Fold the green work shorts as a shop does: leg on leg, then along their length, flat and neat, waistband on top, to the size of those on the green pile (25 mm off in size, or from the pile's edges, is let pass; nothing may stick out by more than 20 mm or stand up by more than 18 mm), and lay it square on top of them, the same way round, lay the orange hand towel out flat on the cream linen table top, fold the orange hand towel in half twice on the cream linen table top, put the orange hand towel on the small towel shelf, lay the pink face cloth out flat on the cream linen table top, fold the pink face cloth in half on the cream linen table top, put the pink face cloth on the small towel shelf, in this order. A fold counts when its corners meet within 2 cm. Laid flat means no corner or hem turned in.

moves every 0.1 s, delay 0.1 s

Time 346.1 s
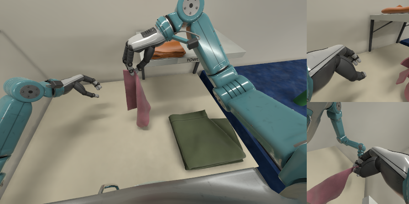C552 R486553326466594490411465472000t514544623i522556625m504550623e566562307 L436590338561579511511505401036t515479624i521428625m504428625e390584245 E492552

hold
hold
hold
hold
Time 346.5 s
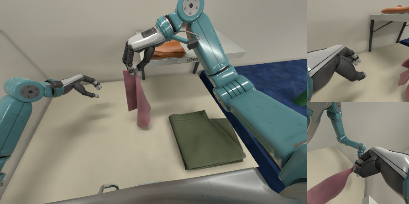C552 R486553326466594490411465472000t514544623i522556625m504550623e566562307 L436590338561579511511505401036t515479624i521428625m504428625e390584245 E492552

hold
hold
hold
hold
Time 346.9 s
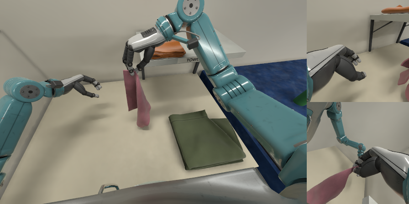C552 R486553326466594490411465472000t514544623i522556625m504550623e566562307 L436590338561579511511505401036t515479624i521428625m504428625e390584245 E492552

hold
hold
hold
hold
L501501497500499498500
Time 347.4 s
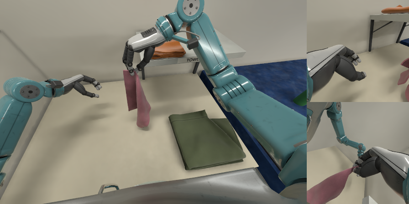C552 R486553326466594490411465472000t514544623i522556625m504550623e566562307 L436590338561579511511505401036t515479624i521428625m504428625e390584245 E492552

L502503495501498496500
L504505492501496494500
L507506490501494492500
L510507488501493491500
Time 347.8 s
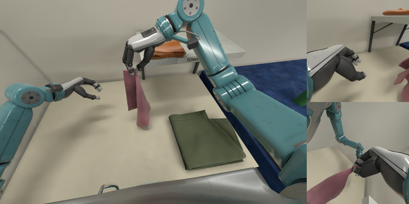C552 R486553326466594490411465472000t514544623i522556625m504550623e566562307 L438591335565574514516505401036t515479624i521428625m504428625e390586241 E492552

L511508487502492490500
L513509486502492490500
L514509486501492490500
L515509487501492490500
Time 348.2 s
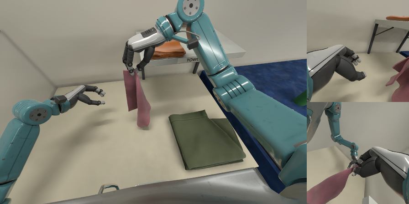C552 R486553326466594490411465472000t514544623i522556625m504550623e566562307 L443594330573564524528504404036t515479624i521428625m504428625e394593231 E492552

L516509487502492490500
L518509486502493491500
L520509485502494492500
L522509485502494493500
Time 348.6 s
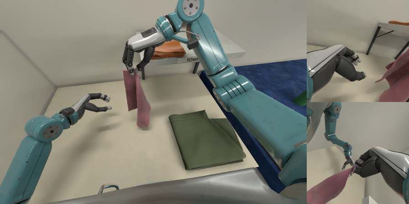C552 R486553326466594490411465472000t514544623i522556625m504550623e566562307 L450598324578553534539502408036t515479624i521428625m504428625e404600221 E492552

L524509486502494493500
L525510489503494493500
L525510493503495493500
L522510499501497496500
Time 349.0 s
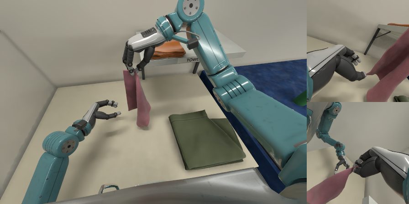C552 R486553326466594490411465472000t514544623i522556625m504550623e566562307 L461601319580543543547501412036t515479624i521428625m504428625e418605211 E492552

L518509505500498498500
L514506507
L510505506e503502507
L505503504
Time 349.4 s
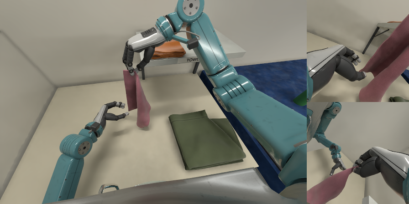C552 R486553326466594490411465472000t514544623i522556625m504550623e566562307 L467604321580540545549500413036t515479624i521428625m504428625e429608209 E492552

hold
hold
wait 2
L501501501t500497500i500504500m500503500
L503502502i500502500m500501500
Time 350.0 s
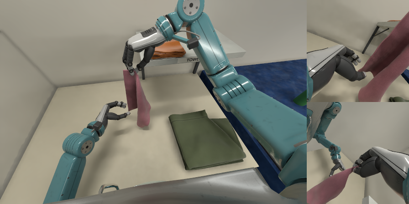C552 R486553326466594490411465472000t514544623i522556625m504550623e566562307 L469605322580540545549500413036t515479624i521428625m504428625e428608210 E492552

L506503503t501491499i500506499m500502500
L508503504t500501500i500501500m500499500e500500505
L508504505t500495499i500505499m500503499e498500506
L508505505t499502500i500499500m500502500e499500506
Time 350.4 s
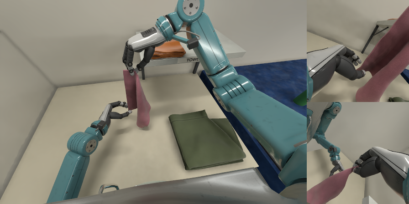C552 R486553326466594490411465472000t514544623i522556625m504550623e566562307 L471606323580540545549500413027t516473624i521433625m504430625e429608212 E492552

L509505505t500497500i500502500m500501500e500501506
L508504504t501492499i499505499m500502500e500501506
L506504503t501487497i499508498m500503499e499500505
R500499500 L504502503t500504501i500497501m500500501e498499504
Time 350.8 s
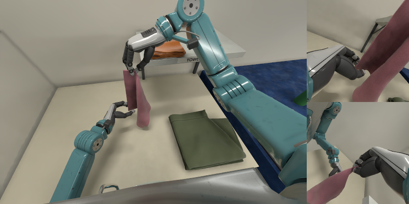C552 R486553326466594490411465472000t514544623i522556625m504550623e566562307 L475608325580540545549500413020t516469623i521436624m504432625e429609214 E492552

Lt499508502m500499501
hold
hold
Lt500496500i500504500m500503500
Lt500493500i500506500m500505500
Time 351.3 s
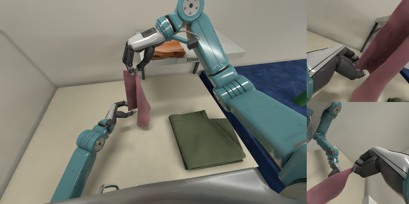C552 R486553326466594490411465472000t514544623i522556625m504550623e566562307 L476609326580540545549500413027t515474625i521432626m504432625e428609215 E492552

Li500506500m500505500
Lt500495500i500506500m500505500
Lt500495500i500506500m500505500
Lt500495500i500507500m500505500
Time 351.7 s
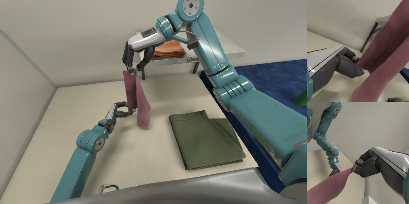C552 R486553326466594490411465472000t514544623i522556625m504550623e566562307 L476609326580540545549500413014t515467625i521439626m504437626e428609215 E492552

Lt500495500i500507500m500506500
Lt500495500i500507500m500506500
Lt500495500i500507499m500506500
Lt500494500i500508498m500506500
